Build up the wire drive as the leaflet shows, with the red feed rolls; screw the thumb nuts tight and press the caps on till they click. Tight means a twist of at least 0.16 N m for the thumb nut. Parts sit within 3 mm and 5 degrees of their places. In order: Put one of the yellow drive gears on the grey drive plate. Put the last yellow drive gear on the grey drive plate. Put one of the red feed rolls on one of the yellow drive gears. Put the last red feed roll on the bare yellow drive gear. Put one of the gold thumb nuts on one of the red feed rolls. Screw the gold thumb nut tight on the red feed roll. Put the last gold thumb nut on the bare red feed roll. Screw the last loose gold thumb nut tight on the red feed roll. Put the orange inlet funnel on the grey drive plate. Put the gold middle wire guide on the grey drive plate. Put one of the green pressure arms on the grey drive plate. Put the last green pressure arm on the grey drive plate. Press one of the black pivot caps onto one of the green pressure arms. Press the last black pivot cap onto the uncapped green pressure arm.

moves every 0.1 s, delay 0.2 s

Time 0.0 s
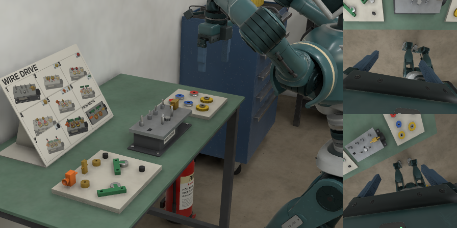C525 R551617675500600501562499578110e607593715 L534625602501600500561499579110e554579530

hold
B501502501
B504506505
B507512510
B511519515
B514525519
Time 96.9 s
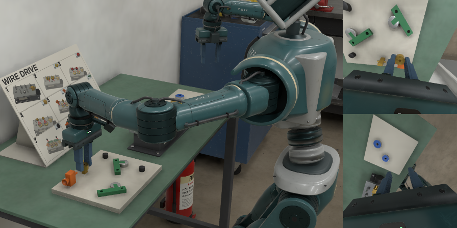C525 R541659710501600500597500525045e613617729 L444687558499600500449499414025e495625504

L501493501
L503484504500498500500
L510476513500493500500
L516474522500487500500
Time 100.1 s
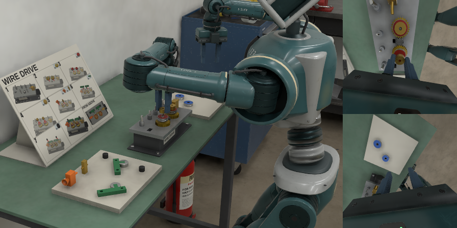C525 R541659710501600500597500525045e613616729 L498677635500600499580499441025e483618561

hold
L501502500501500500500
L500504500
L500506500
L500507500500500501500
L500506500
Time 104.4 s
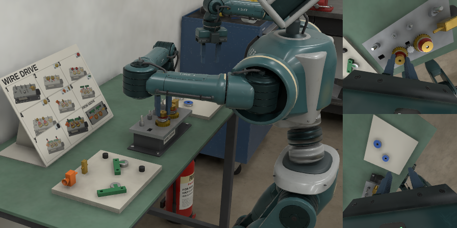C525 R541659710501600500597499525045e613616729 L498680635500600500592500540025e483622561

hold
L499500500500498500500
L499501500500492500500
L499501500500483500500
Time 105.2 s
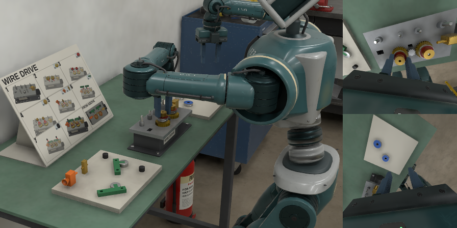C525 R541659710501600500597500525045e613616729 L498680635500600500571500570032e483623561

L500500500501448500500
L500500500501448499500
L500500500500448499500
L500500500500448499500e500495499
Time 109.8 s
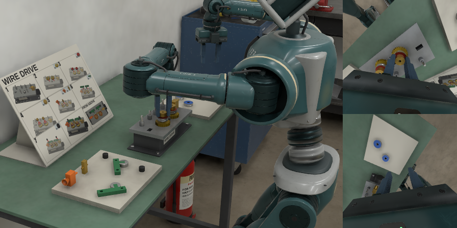C525 R541659710501600500597500525045e613617729 L497680635499600502401499483025e483622561

L500499500500553501500
L500499500499553501500
L500499500499553501500
L500499500500554500500
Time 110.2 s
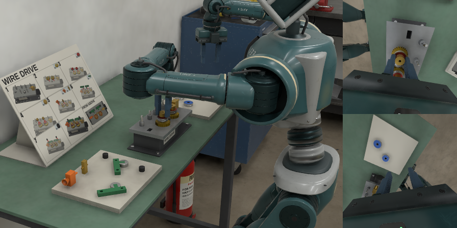C525 R541659710501600500597499525045e613617729 L497680635500600502420499560025e483623561

L500499500500554500500e500498500
L500499500500553501500
L500499500500553501500
L500499500499553500500
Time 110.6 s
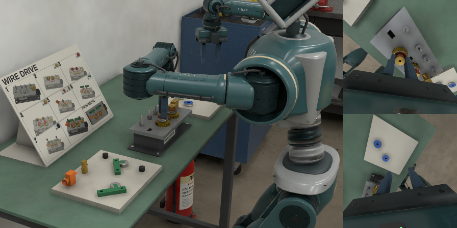C525 R541659710501600500597500525045e613616729 L498680635500600501488499599025e483623561

L500499500499554500500
L500499500500554501500
L500499500500550501500
L500499500499531501500
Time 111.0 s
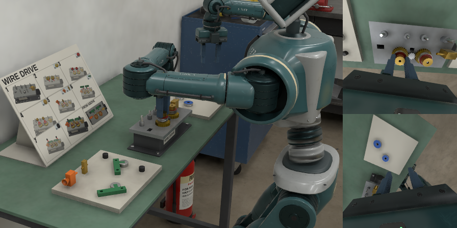C525 R541660710501600500597499525045e613616729 L498680635501600500563499578025e483623561

hold
L500499500500502500500
hold
hold
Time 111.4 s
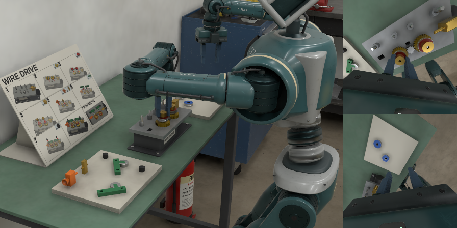C525 R541659710501600500597499525045e613616729 L498680635500600500592500540025e483623561

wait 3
L500498500
hold
hold
L500498500500500500514
L500498500500500500507
hold
hold
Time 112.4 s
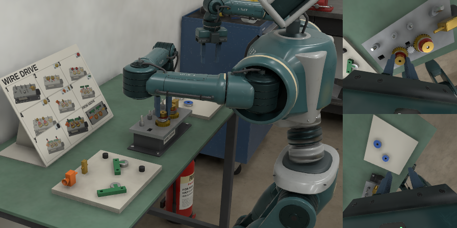C525 R541659710501600500597500525045e613616729 L498680635500600500592500540030e483623561

L500501500500488500500
L500501500500466500500
L500500500500452500500e500497500
L500500500500448500500
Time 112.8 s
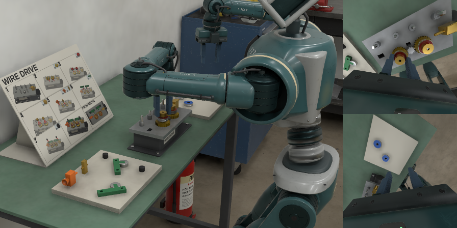C525 R541660710501600500597500525045e613616729 L498680635500600500585500553032e483623561

L500500500501446500500
L500500500501446500500
L500500500500447499500
L500500500500447499500
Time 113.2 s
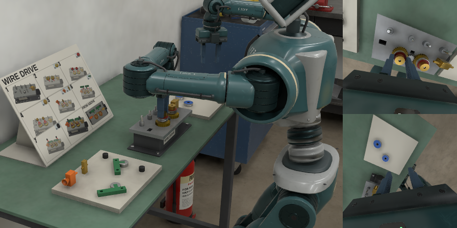C525 R541660710501600500597499525045e613616729 L498680636500600501522499597032e483622561

L501500500501447500500e500498499
L501500500501446500500
L500499500500447500500
L499499500500447499500
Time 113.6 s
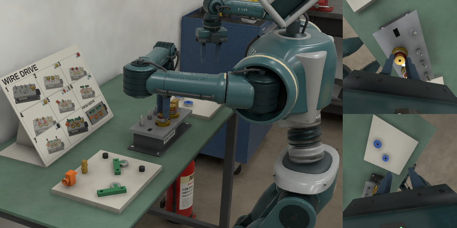C525 R541660710501600500597500525045e613616729 L498680635500600502445498584032e483622561

L500500500501446499500
L500501500501446500500e500496499
L500500500500447500500
L500500500500447500500
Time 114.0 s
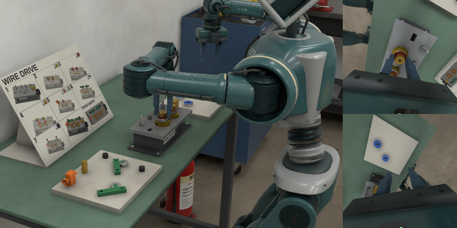C525 R541659710500600500597500525045e613616729 L497680635499600502402499518032e483622561

L500500500500446500500
L500500500500447500500
L500500500500447500500
L500500500501446500500
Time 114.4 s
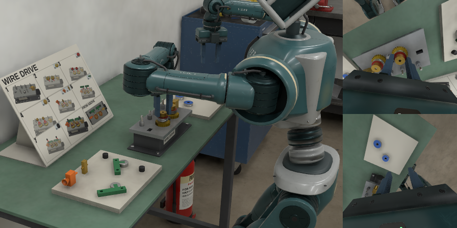C525 R541659710501600500597500525045e613617729 L497680635498600501413499450032e483621561

L500500500501447500500
L500500500501447499500
L500500500500446499500
L500500500500447499500
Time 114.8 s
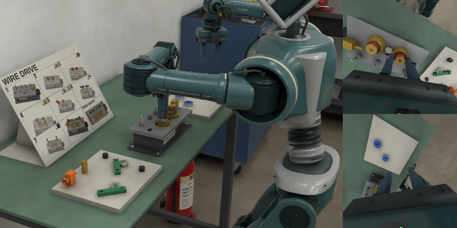C525 R541659710501600500597500525045e613617729 L498680634498600500485500401032e483621561

L500500500500447500500
L500500500500446500500e500494499
L500500500500459500500
L500500500500480500500
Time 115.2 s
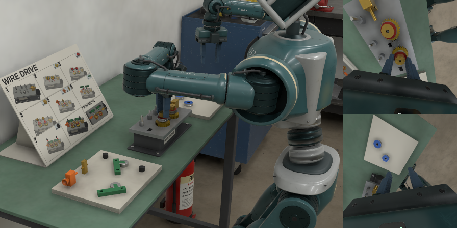C525 R541659710501600500597500525045e613617729 L498680635499600499561500421032e483621561

hold
hold
L500500500500500500468
hold
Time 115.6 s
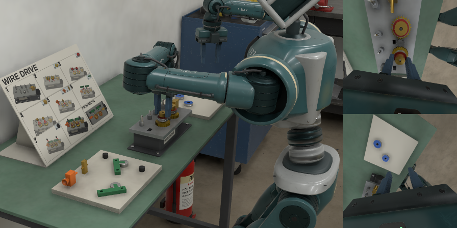C525 R541660710501600500597500525045e613617729 L498680635499600499581500441032e483619561

hold
hold
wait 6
L500501500500523500500
L500501500500545500500
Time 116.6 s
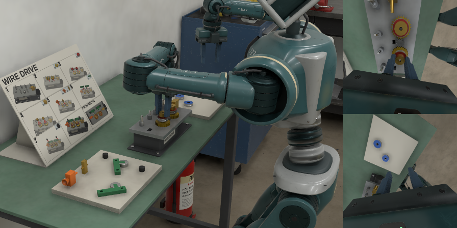C525 R541659710501600500597500525045e613617729 L498680635499600499581500441025e483620561

L500500500500553500500
L500500500500553500500
L500500500500553500500
L500500500500554501500
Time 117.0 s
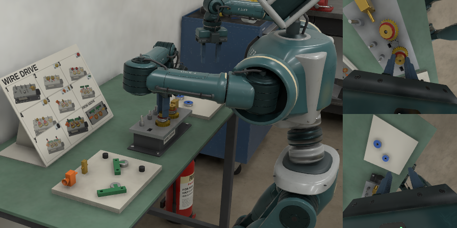C525 R541659710501600500597500525045e613617729 L498680634499600500540500408025e483620561

L500500500500554501500
L500500500499553501500
L500500500499553501500
L499500500499554500500
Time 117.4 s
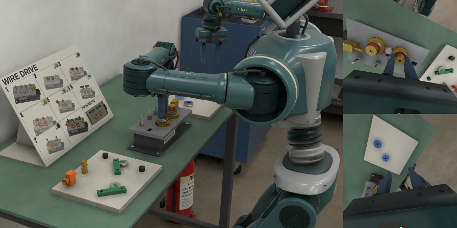C525 R541659710501600500597500525045e613617729 L498680634498600501461500408025e483621561

L499500500499554500500
L499500500500553501500
L500500500500553501500
L500500500500554501500e500498500
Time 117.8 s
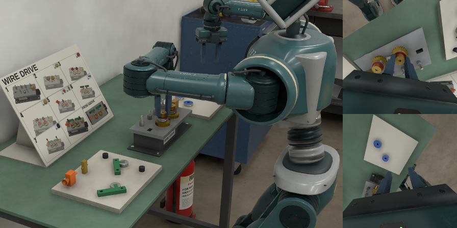C525 R541659710500600500597500525045e613617729 L497680635499600501407499464025e483622561

L500500500500554501500
L500500500500553501500
L500500500500553501500
L500500500499554501500
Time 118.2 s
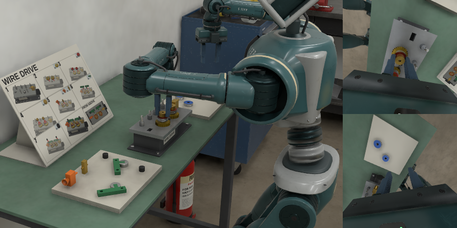C525 R541659710501600500597500525045e613616729 L497680635500600502410499543025e483622561

L500500500499554501500
L500500500500553500500
L500500500500553500500
L500500500500553500500
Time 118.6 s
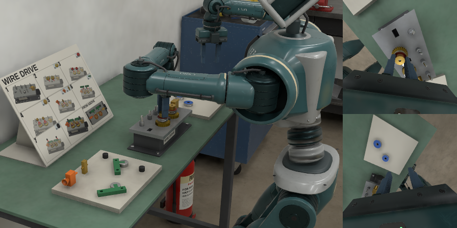C525 R541660710501600500597500525045e613616729 L498680635500600501468499595025e483622561

L500500500499553500500
L500500500499553501500
L500500500500554501500
L500500500500550500500
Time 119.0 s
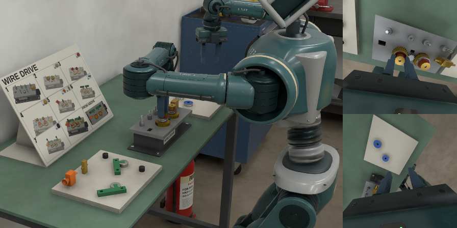C525 R541659710501600500597500525045e613616729 L498680635501600500546499589025e483623561

L500500500500531500500
L500500500500511501500
hold
hold
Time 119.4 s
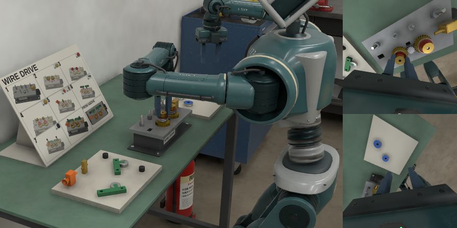C525 R541659710501600500597500525045e613616729 L498680635501600500591499542025e483623561

L500500500500500500514
L500500500500500500507
hold
hold
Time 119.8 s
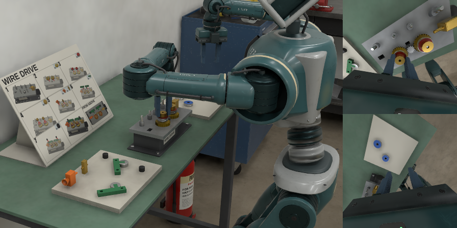C525 R541659710501600500597500525045e613616729 L498680635500600500592500540030e483623561

L500500500500488500500e500497500
L500500500500467500500
L500500500500452500500
L500500500500447500500
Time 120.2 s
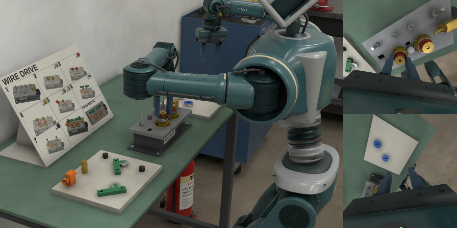C525 R541659710501600500597500525045e613616729 L498680635500600500589500546032e483623561

L500500501500446500500
Re500501500 L500500501501447499500e500497500
L500500500501447499500
L500499499500447500500
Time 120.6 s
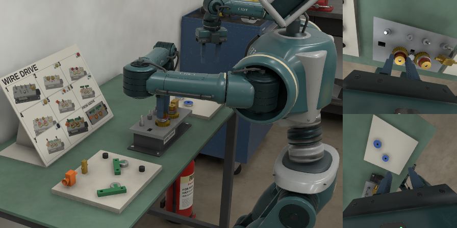C525 R541660710501600500597499525045e613616729 L498680636500600500532500595032e483623561

L500500499500446500500
L500500500501446500500
L500500500501447500500
L500500500500447499500
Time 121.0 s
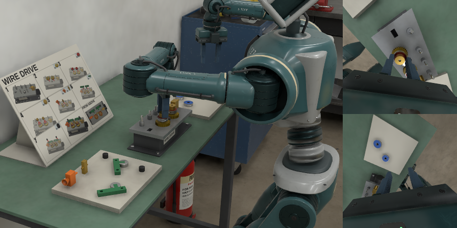C525 R541659710501600500597500525045e613616729 L497680635500600501454499589032e483622561

L500500500500447499500
L500500500500447500500
L500500500501447500500e500497499
L500500501501447500500
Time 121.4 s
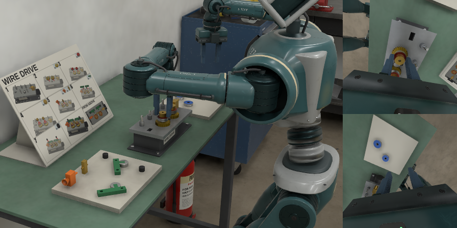C525 R541659710501600500597500525045e613616729 L497680635499600501404499528032e483622561

L500499500500446500500
L500500500500446500500
L500500500500446500500
L500501500500447499500
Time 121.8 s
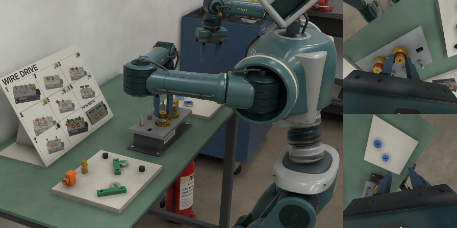C525 R541659710501600500597500525045e613616729 L497680635498600501413499451032e483621561

L500500500501447499500e500497499
L499500500501447500500
L500500500500446500500
L500500500500447500500
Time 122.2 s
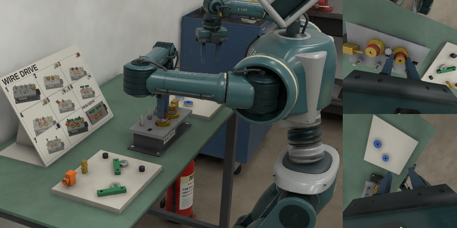C525 R541660710501600500597500525045e613616729 L498680634499600500475500403032e483621561

L500500500500447500500
L500500500500446500500
L500500500501458500500
L500500500501480500500
